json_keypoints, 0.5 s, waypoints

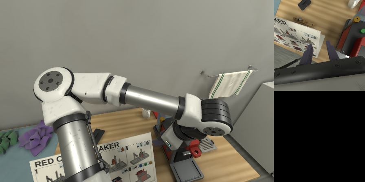R 496 -163 287, 43 28 -86, 55 -83 0, 38. Base. Camera 256 -20 679, 80 -19 -57, -23 -97 0
{"arm": {"points": [444.2, -196.6, 390.4, 479.5, -138.8, 287.2, 511.7, -187.4, 287.4]}, "base": [0.0, 0.0, 0.000]}

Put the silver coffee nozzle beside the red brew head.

{"arm": {"points": [564.9, -30.7, 424.1, 558.0, 12.2, 308.5, 607.1, -19.1, 308.7]}, "base": [0.0, -0.1, 0.000]}
